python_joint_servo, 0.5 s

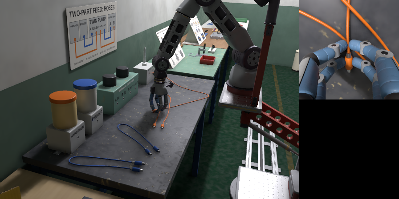R joints -34 39 118 1 24 -113, 673 272 15, -1 0 -100, -83 56 1, 1, tips 18 -10 145, 18 7 145, -18 12 146, -18 -13 146. Torso joints 430. Base. Camera 280 1584 654, 29 -87 -39, -94 -33 4
arm.servo_j([-0.593, 0.679, 2.051, 0.019, 0.414, -1.973])
arm.gripper.move(0.001)
arm.move_thumb(0.018, -0.010, 0.145)
arm.move_index(0.018, 0.007, 0.145)
arm.move_middle(-0.018, 0.012, 0.146)
arm.move_ring(-0.018, -0.013, 0.146)
torso.move(0.430)
base.move(0.000, 0.000, 0.000)

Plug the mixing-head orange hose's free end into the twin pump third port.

arm.servo_j([-0.580, 0.640, 2.050, 0.018, 0.454, -1.927])
arm.gripper.move(0.000)
arm.move_thumb(0.018, -0.002, 0.141)
arm.move_index(0.018, -0.004, 0.139)
arm.move_middle(-0.018, -0.004, 0.139)
arm.move_ring(-0.018, 0.003, 0.139)
